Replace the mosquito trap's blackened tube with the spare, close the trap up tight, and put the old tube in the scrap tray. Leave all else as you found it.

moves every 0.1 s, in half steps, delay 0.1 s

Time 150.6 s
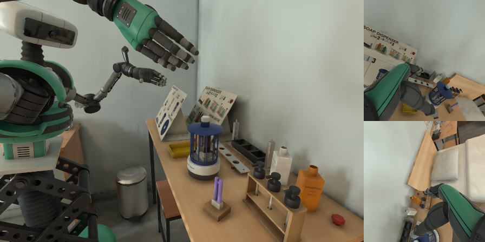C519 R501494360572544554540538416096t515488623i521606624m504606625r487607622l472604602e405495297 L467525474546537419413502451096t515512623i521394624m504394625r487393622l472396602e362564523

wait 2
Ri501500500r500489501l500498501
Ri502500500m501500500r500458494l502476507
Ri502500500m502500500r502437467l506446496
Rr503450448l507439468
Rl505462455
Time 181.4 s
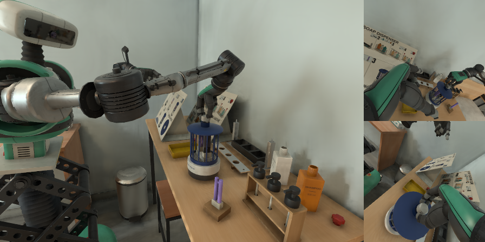C519 R523552416500600500463500593025t517526624i524566626m506567625r491540558l478541552e472519347 L467525474546537419413501451072t515512623i515394624m506456574r490460567l479461560e363564523

R499498498500616500500t500498500i500503500m500503500
R498496501500614500500t499495500i500506500m500504500r500500502l500500502e465486429
R499496502500608500500t499496500i500506499m500504500r500500505
R499498502500606500500i500504499
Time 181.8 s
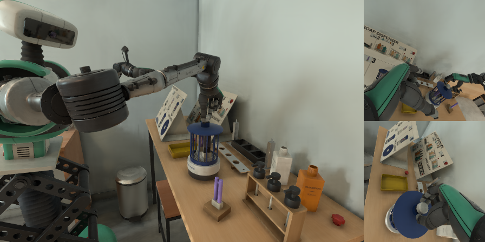C519 R523553416499600499540501592033t516523624i524571626m506571625r491540559l478540554e465518330 L467525473546537419413502451072t515512623i515394624m506456574r490460567l479461560e362564523

R499500502499606498500t499499500i500501500r500499503l500500502
R500498500499610498500r499500502e507474519
R501498502499616498500r499500502
R501496502498622499500r500501503l501499503e525464570
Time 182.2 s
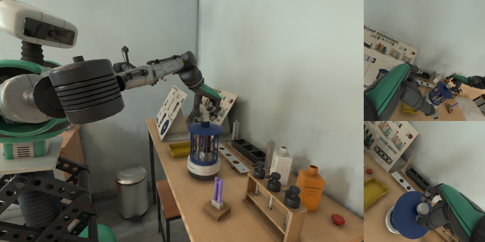C519 R523552416499600501592500539037t515521624i524573625m506573625r490539563l478540556e464514328 L467525473546537419413502451072t515512623i515394624m506456574r490460567l479461560e362564523

R499498502498624501500t500505500i500495500m500496500l501499503
R501498502498626501500
R498500501496604501500i500495500m500496500e521484596
R498500501496558499500t500504500i500495500m500496500
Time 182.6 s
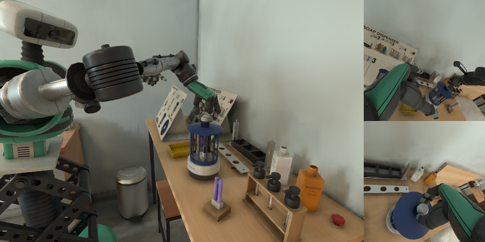C519 R523552416500600502589501455029t515525624i524569625m506569625r491540566l479539559e469509344 L467525474546537419413502451072t515512623i515394624m506456574r490460567l479461560e362564523

R498498499496496501500t500504500i500496500m500496500
R499498498498434501500t500501500i500499500m500499500
R499500496500392500500t500506498i499497499m500498499r500500498l500500499e478516409
R499502496500376500500t500512497i499495498m500496498r500500497l500500497
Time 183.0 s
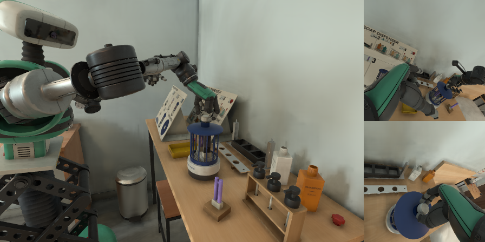C519 R523552416500600500598500479025t516527624i524566625m506567625r491540566l479539559e469509341 L467525474546537419413502451072t515512623i515394624m506456574r490460567l479461560e363564523

R499502498500376500500t499513496i499495498m500495498
R501500498502380499500t499513496i499493498m500494498r500500497l501500498e474526432
R501500498502384501500t499513497r499500497l501501498
R501500498502390501500l501501498
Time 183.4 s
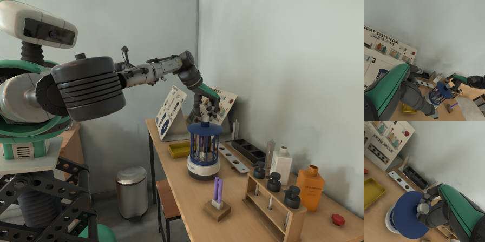C519 R523553416499600499580501560022t517528624i523565625m506566624r490540562l479540556e464514328 L466524474546537419413502451072t515512623i515394624m506456574r490460567l479461560e362564523

R502502499504394499500r500500497l500500498
R502502499504394499500l500500498
R502502499502390501500r500501497l500500498
R502502499502386501500e536506573
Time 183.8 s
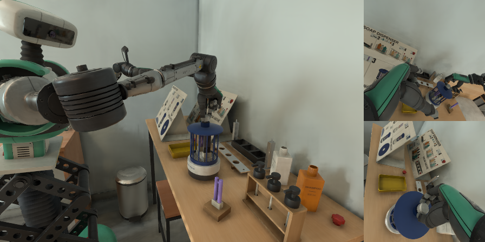C519 R523552416500600499518501598022t517528624i524565625m506566625r490540559l479540553e466518332 L466525473546537419413502451072t515512623i515394624m506456574r490460567l479461560e362564523

R502502501502380501500t498512496l500501498
R501502502502402501500t499506498i500497499m500497499l500500499
R499502502502446501500t500499500i500499500m500499500r500499501l500500501
R500502500500508500500i500501500m500501500
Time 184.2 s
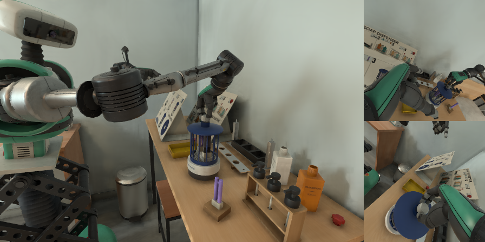C519 R523552416500600500458500591023t517527624i524565625m506566624r490541557l478541552e471519345 L467525474546537419413502451072t515512623i515394624m506456574r490460567l479461560e362564523

R500502500498570501500t499499500i500502500m500502500
R499500498498606501500t499499500i500503500m500503500e466492403
R499498498500614500500t500498500i500503500m500504500
R498496501502612499500t500496500i500505500m500504500r500500502l501499502
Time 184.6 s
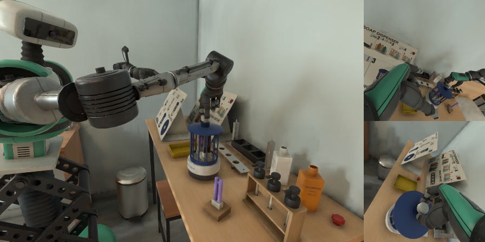C519 R523553416500600499516501599029t516525624i524568625m506569625r490540558l478541553e467518332 L467525473546537419413502451072t515512623i515394624m506456574r490460567l479461560e362564523

R499496502502608499500r500499503l501498503
R499496502500606500500t499497500m500502501r500501504l501498503e487478481
R501498502499608498500r500501504l500499503
R501498502499610498500r500501503
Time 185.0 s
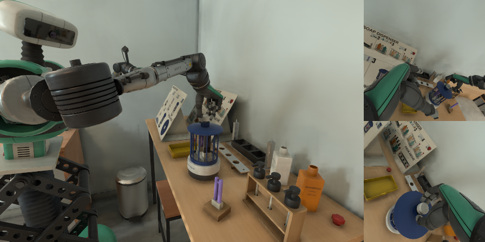C519 R523552416499600500579501561036t516521624i524572625m506573625r490540563l479538557e463514327 L467525474546537419413502451072t515512623i515394624m506456574r490460567l479461560e362564523

R501498502499616498500l500500502e519470551
R501498502498622501500r500500502
R501498502498626501500l500500501e530464598
R498500501496626501500l500501501
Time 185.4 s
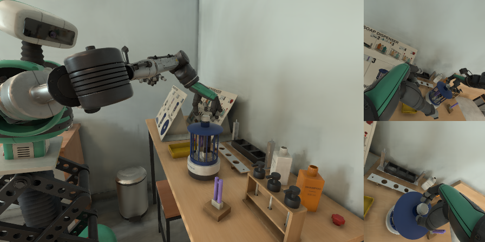C519 R523552416499600502600501492036t515521624i524572625m506573625r490540565l479538558e467510335 L467525473546537419413502451072t515512623i515394624m506456574r490460567l479461560e362564523

R498496501496596499500
R496498501496548501500
hold
hold
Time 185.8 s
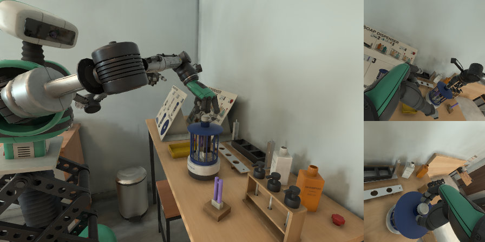C519 R523552416500600501581500442037t515521624i524572625m506573625r490540566l479539559e471507351 L467525474546537419413501451072t515512623i515394624m506456574r490460567l479461560e362564523

R499500498
hold
Rt500503500i500498500m500496500
Rt500505500i500496500m500495500
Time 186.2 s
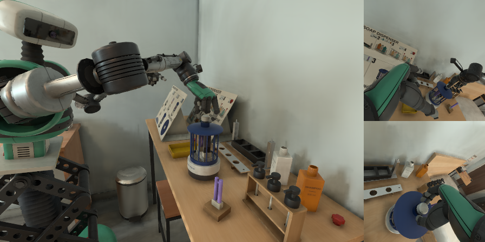C519 R523552416500600500581500442035t515521624i524572625m506572626r490540566l479539559e471507352 L467525474546537419413502451072t515512623i515394624m506456574r490460567l479461560e362564523

Rm500494500
Rt500504500i500496500m500495500
R500498500500488500500t500504500i500496500
R500500500500446500500t500501500i500499500m500499499
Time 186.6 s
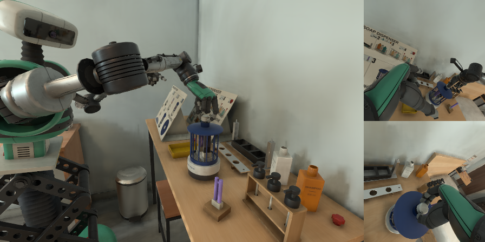C519 R523552416500600500582500442026t516526624i524567625m506567626r490540566l479539559e471507352 L467525474546537419413502451072t515512623i515394624m506456574r490460567l479461560e362564523

R502500499502402499500t500503499m500497499e479510410
R499502498502380499500t500508498i499498499m500494498r500500497l500500497
R499500496502376499500t499511497i499496499m500494498l501500497
R501500496502380499500t499512497m500494498r500500497
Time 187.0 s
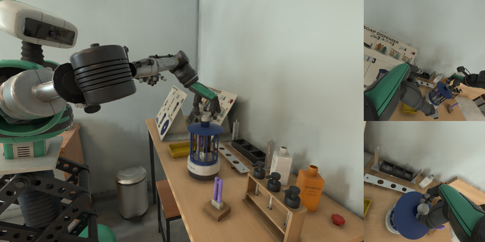C519 R523553416499600500599501517023t517527624i523566625m506566625r490540563l479539557e466511334 L466525473546537419413502451072t515512623i515394624m506456574r490460567l479461560e362564523

R501500498502384499500t498512496i499496499m500493497r500500497l501501498e480526447
R501500498502388499500l500500498
R503500497502392499500t498512497r500500497l500500498
R503500497502394501500t497512497i500497499r500500497l500500498
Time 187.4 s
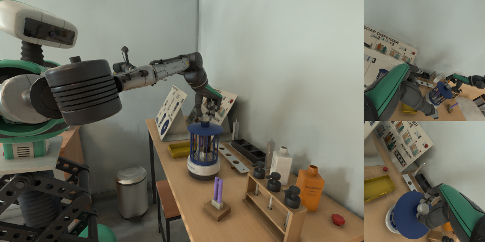C519 R523553416500600499557501582023t517528624i523565624m507566625r491540561l479540555e464515327 L466525474546537419413502451072t515512623i515394624m506456574r490460567l479461560e362564523

R502500499502394501500
R502502499502390501500r499501497l500501498
R502502499502382501500
R501502502503390503500t498508499i500498500m500495499r500500499
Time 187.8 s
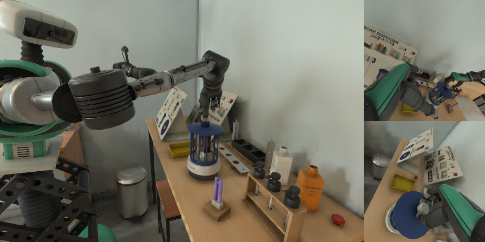C519 R523552416501600499494501600023t517528624i524565624m507566625r490541558l479540552e468518334 L466525473546537419413502451072t515512623i515394624m506456574r490460567l479461560e362564523

R499502502503432503500t500501500i500499500m500499500r501499501l500499501
Rt500499500i500501500m500501500
R500502500500496500500t500499500i500502500m500502500r500500501
Rt499499500i500502500m500502500
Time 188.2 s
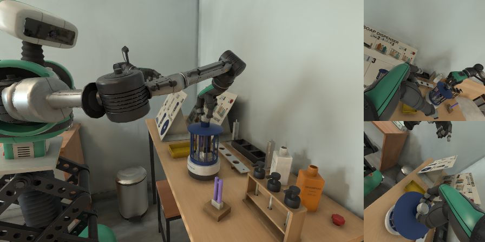C519 R523552416500600501455499589026t518526624i524566625m507567625r491540558l478540553e472520348 L467525474546537419413502451072t515512623i515394624m506456574r490460567l479461560e363564523

Rt499498500i500503500m500503500
Rt500497500m500503500
hold
Rt500498500i500501500m500503500r500500502l501500501
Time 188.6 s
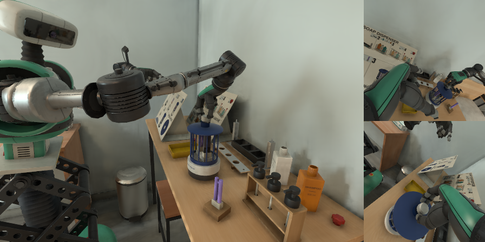C519 R523553416500600500455500589031t517523624i524569625m507570625r491540558l478540553e472520348 L467525474546537419413502451072t515512623i515394624m506456574r490460567l479461560e362564523

Rt499498500i500502501r500500503l500500503
Rt498499500i500503501r500500504l500500503
Rt498499500r500499503
Rr500500502l500500502
Rr500500502
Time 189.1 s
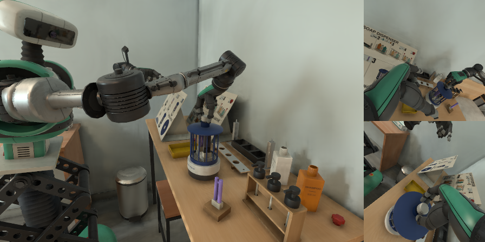C519 R523553416500600500455500589036t515521624i524572626m507573625r491540563l478539557e472520348 L467525474546537419413502451072t515512623i515394624m506456574r490460567l479461560e362564523

Rl500500502
Rr499500502
Rl501500502
R500500500500514500500
R500500500498558501500r500500501
R501498498498600501500e468498403
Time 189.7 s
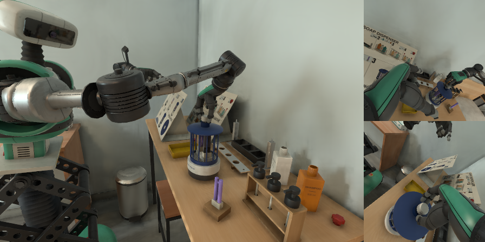C519 R523553416500600500462500592036t515521624i524572626m507573625r490540566l479539559e471520344 L467525474546537419413501451072t515512623i515394624m506456574r490460567l479461560e362564523

R501496496499618498500
R499494498501616498500
R500494500501612498500e473480451
R501496502502610499500
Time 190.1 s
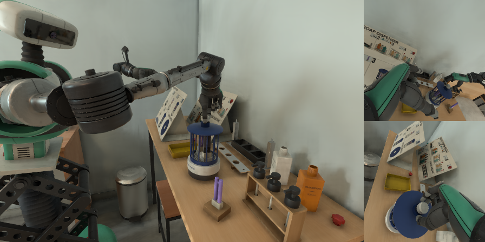C519 R524553416500600499530501595036t515521624i524572626m507573625r490540566l479539560e466519330 L467525473546537419413502451072t515512623i515394624m506456574r490460567l479461560e363565523

R501496502500612500500
R502498501499614498500
R502496501498616499500e520472546
R502496501498620499500
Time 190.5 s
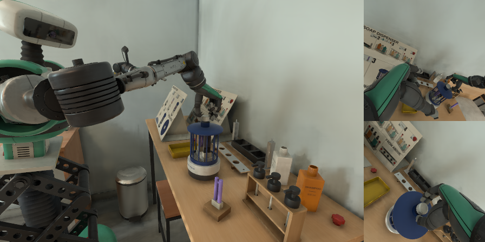C519 R524552416499600500589501546036t515521624i524572626m507573625r490540566l479539560e464515329 L467525473546537419413502451072t515512623i515394624m506456574r490460567l479461560e362564523

R502496501498624499500t500505500i500494500m500495500e532470591
R501498502498626499500
R498498501498600499500t499500500i500494500m500495500e522480591
R498500501496552501500t500501500i500499500m499500500
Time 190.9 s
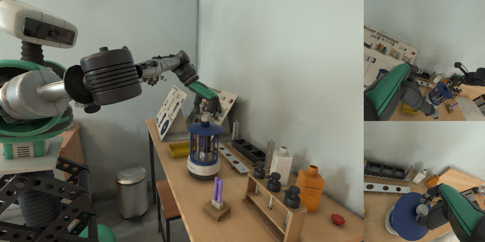C519 R524552416500600501593501462031t515523625i524568626m507569625r490540566l479539560e470509345 L467525474546537419413502451072t515512623i515394624m506456574r490460567l479461560e362564523

R499498498498490501500t501506499i500497499m499498499r500500499l500500499
R501496498500428500500t501512498i499495499m500496499r500500497l500500497
R501496496500390500500t501515496i499493498m500493498
R501496496500376500500r500500497l501500497e472522402
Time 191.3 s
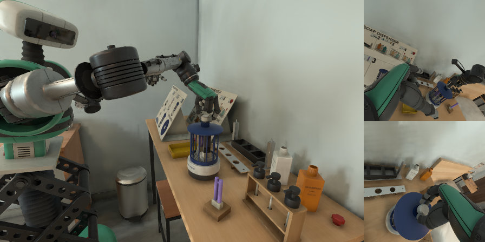C519 R524552417500600500596501471023t516527624i523563625m506566625r490540564l479539558e469510341 L467525474546537419413502451072t515512623i515394624m506456574r490460567l479461560e362564523

R501496496500376500500t499513497i499495499m500493498r500500497l501501498
R501496498502380499500l501501498
R501498498502384499500r500500497l500500498
R501498498504386499500l500500498e493518481
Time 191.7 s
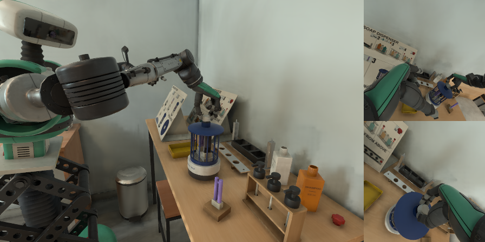C519 R524552416499600499590501544021t517528624i523562625m506565625r490540561l479540555e465514330 L467525474546537419413502451072t515512623i515394624m506456574r490460567l479461560e362564523

R503498497504388499500t497513497r500501497l500500498
R503498497504388499500
R502500499502386501500r500501498l500501498
R502500499502382501500t497511497i500496499m500494498r500501498
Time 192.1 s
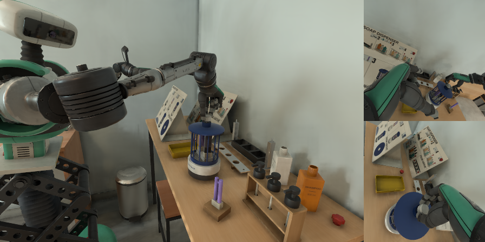C519 R524551416500600499523501597021t517528624i523562625m506565625r490540558l479540553e467519333 L466525473546537419413502451072t515512623i515394624m506456574r490460567l479461560e362564523

R502502501502380501500t496510497m500495498e534500607
R501500502502412501500t496508497i500497499m500496498r500501499l500501499
R501496502t496508498m500495498r499502499
Rt497510497
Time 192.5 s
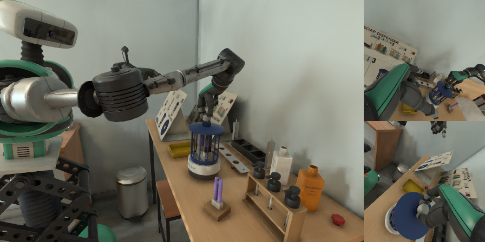C519 R524551416500600500456500590022t516528624i524562625m506566625r490542556l478542551e472518349 L467525474546537419413501451072t515512623i515394624m506456574r490460567l479461560e362564523

Rt498512497i499496499m499493498
Rt498514496i499495498m499492497
Rm500491497
Rt499511497i499495499m500492498
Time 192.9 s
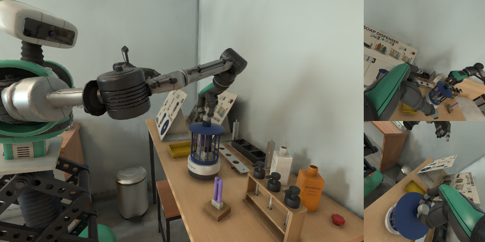C519 R524551416500600500456500590021t516528624i523562625m506566625r490543556l478542551e472518349 L467525473546537419413502451072t515512623i515394624m506456574r490460567l479461560e362564523

R498500501502498499500t500505499i500498500m500497499
R498502499502502499500t500499500i500501500m499500500
R499502498500538500500t500499500i500502500m500501500
R504498499498586499500t499498500i500502500m500502500
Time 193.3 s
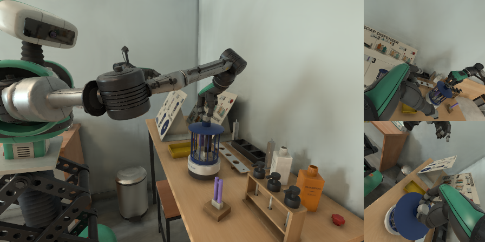C519 R524551416500600500458499591023t516527624i524563625m506567625r490543556l478542551e472519346 L467525474546537419413502451072t515512623i515394624m506456574r490460567l479461560e362564523

R504496499498614499500t500498500i500502500m500503500e464490400
R502496499500618500500t499496500i499503500m500505500
R500498500502614499500t500495500i499507500r500499502l500499501
R500502500499610498500t499497500i499507500r500498506l501498505
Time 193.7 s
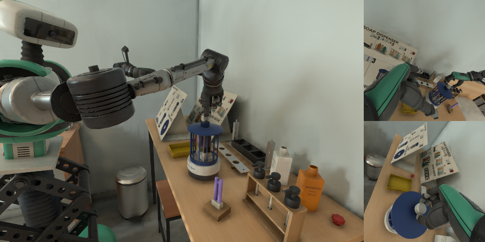C519 R524551416499600499523501597030t516524624i524567625m506570625r490543556l478542551e466517332 L467525473546537419413502451072t515512623i515394624m506456574r490460567l479461560e362564523

R500502500499610498500i500504500r500499505l500498504
R499502502499612498500r500499503l501498506e505474511
R499500502499614498500r501498503
R501500502498618499500r501498503l501500504
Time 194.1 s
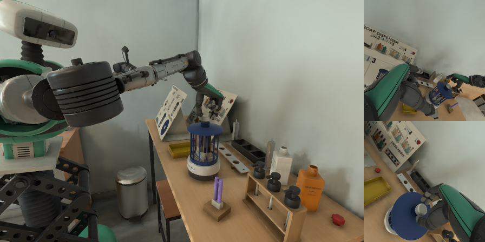C519 R524552416499600500585501553037t515521624i523573625m506572625r490541561l478540556e464514328 L467525474546537419413502451072t515512623i515394624m506456574r490460567l479461560e362564523

R500500500498624501500t500504500i500497500m500496500r500500504e528470582
R500502500498626501500t500505500i500495500m500495500l500500501
R500500500496616499500t500505500i500495500m500495500
R498500501496572499500t501500500i500495500m500495500
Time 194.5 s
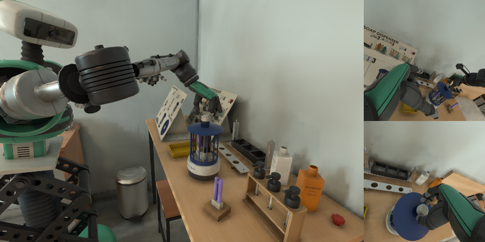C519 R524552416500600502592501461031t514523625i523570625m506568625r490540565l479539560e470508348 L467525474546537419413502451072t515512623i515394624m506456574r490460567l479461560e362564523

R498498501496516501500t501502500i500499500m500499500
R499498498498452501500t501506499i500498499m500497499r500500499l501500499e489498457
R501496496500404500500t501512498i500496499m500495498r500500497l501500497
R499496496500380500500t501515496i499494498m500494497
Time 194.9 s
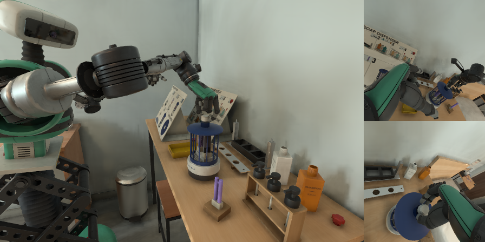C519 R524552417500600501589500454027t515525625i523567625m506566625r490540565l479539559e470508348 L467525474546537419413501451072t515512623i515394624m506456574r490460567l479461560e362564523

R501496496500374500500t499514496r500500497l501500497e472528408
R501498496500378500500t498513496i500496499m500492497r500500497l501500497
R501498496502382499500t497512497
R501498498502386499500r500500497l500500498
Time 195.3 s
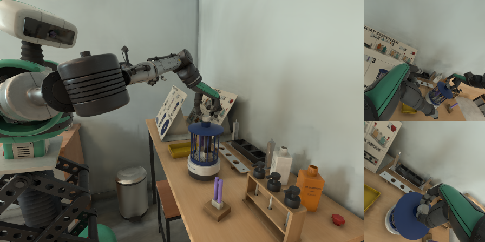C519 R524552416499600499593501537021t518528624i523563624m506566625r490540562l479539556e465513331 L467524474546537419413502451072t515512623i515394624m506456574r490460567l479461560e362564523

R501498498502388499500r500501497l500500498e501518496
R501498498502390501500
R504498499504388501500
R502500499504382501500t496513497r500501498l500501499e533508570
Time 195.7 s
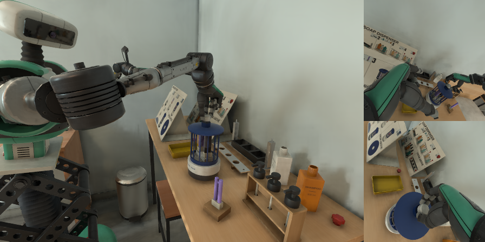C519 R523551416500600499540501592021t518528624i524562624m506566625r490540558l479539553e465517329 L466525474546537419413501451072t515512623i515394624m506456574r490460567l479461560e363565523

R500500500502378501500
R499498502502396501500
R499498504502442501500r499501499l500501499
hold
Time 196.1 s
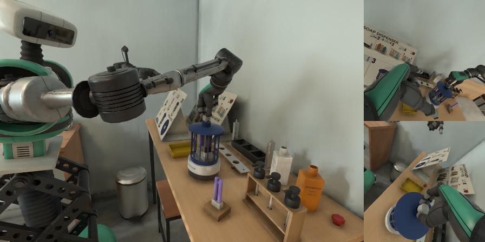C519 R524551416500600500458500591021t517528624i524562624m506566625r490541556l479540552e472518348 L467525474546537419413502451072t515512623i515394624m506456574r490460567l479461560e362564523

hold
hold
hold
hold
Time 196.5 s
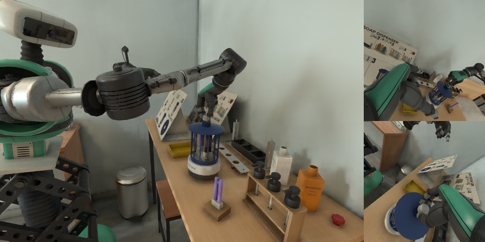C519 R524551416500600500456500590021t516528624i524562624m506566625r490542556l478541551e472518349 L467525473546537419413502451072t515512623i515394624m506456574r490460567l479461560e362564523

R500496500
R498492499
R498488499
R498484501
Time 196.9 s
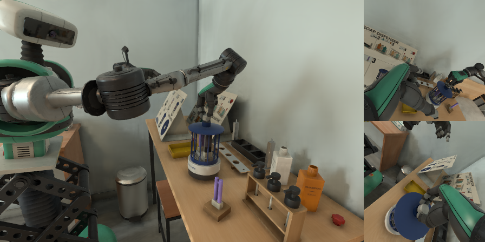C519 R524551416500600500456500590021t516528624i524562624m506566625r490542556l478541551e472518348 L467525474546537419413502451072t515512623i515394624m506456574r490460567l479461560e362564523

R498500501
hold
hold
hold
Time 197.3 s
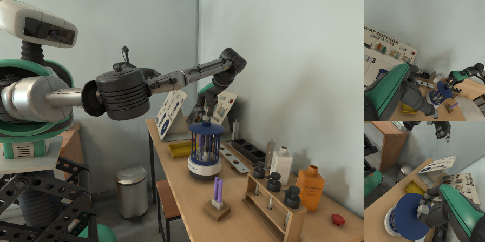C519 R523550415500600500456500590021t515528624i524561624m506566626r490542556l478541551e472518348 L466525473546537419413502451072t515512623i515394624m506456574r490460567l479461560e362564523

hold
hold
R502504506t500506498i500499500m500495498
R502508506498506501500t500499500i500499500m500499500
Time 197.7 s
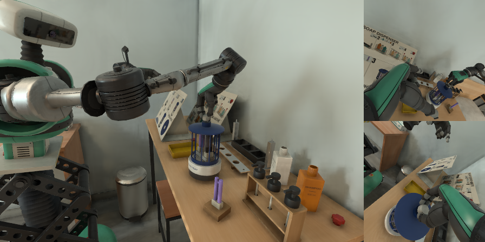C519 R523551415500600500456500590021t515528624i524561624m506566625r490542556l478541551e472518348 L467525473546537419413502451072t515512623i515394624m506456574r490460567l479461560e362564523

R502504501498548499500i500501500m500501500
R501500498498594499500t500499500i500502500m500502500
R501498496499616498500i500503500m500504500e460494395
R498498501502616499500t500500499i500503500m500504500
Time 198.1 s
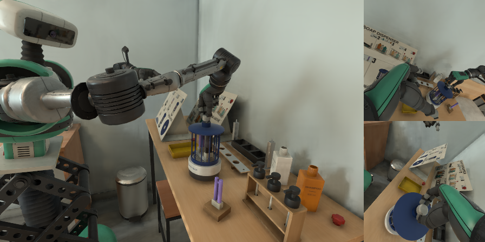C519 R524551416500600498497502600027t515523625i524563624m506568625r490542556l478541551e468518334 L467525474546537419413501451072t515512623i515394624m506456574r490460567l479461560e362564523

R499500502502612499500t501497499i500508500m500505500r500500503l500500502
R499502504499610498500t501496500i500507501r500499503l500499503
R501502504499610498500r500498507l501497504e495476495
R502502501499612498500t500499500i500502501r500499505l501499505
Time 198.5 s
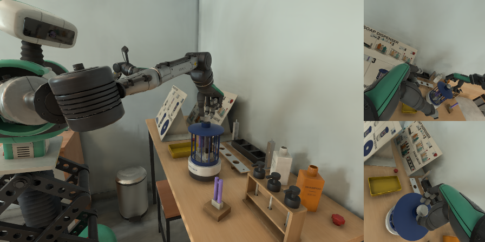C519 R523551416500600499561501579035t515521624i524570624m506572625r490542558l478541553e464516328 L466525474546537419413502451072t515512623i515394624m506456574r490460567l479461560e362564523

R504502501499616498500t500501500r500500504
R502502501498620499500i500501500r500501503l500501503e527472572
R502502501498624501500t500505500i500496500m500495500r500500503l500500502
R501500502496626501500t500505500i500495500e530474606
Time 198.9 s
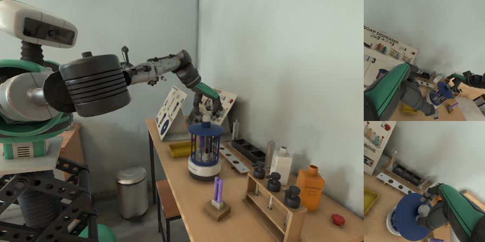C519 R524552417500600501600500499037t515521624i524572625m506573625r490541564l478540558e468510339 L467525473546537419413502451072t515512623i515394624m506456574r490460567l479461560e362564523

R498502501496608501500t500505500m500495500
R498500501496564499500t500504500i500495500m500499500
R498500499496504499500t500504500
R498498494496440501500t500502500i500499500m500496499e491502449
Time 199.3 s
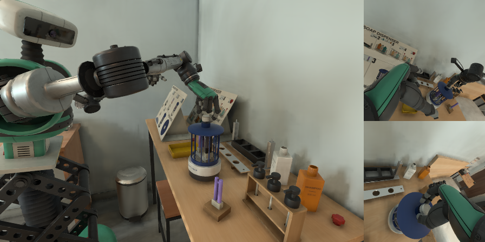C519 R525552417501600501582500443027t515527624i524566625m507571626r490540566l478539559e471508351 L467525474546537419413501451072t515512623i515394624m506456574r490460567l479461560e362564523

R498496494499396502500t500506498i499499499m500493498r500500498l501500499
R498496494501378502500t500510497i499496498m500492497r500500497l501500497e472518402
R499498496500376500500t500511496 Le502504501
R499498498500380500500t499512497i500495499m499492498r500500497l501500497e474524430
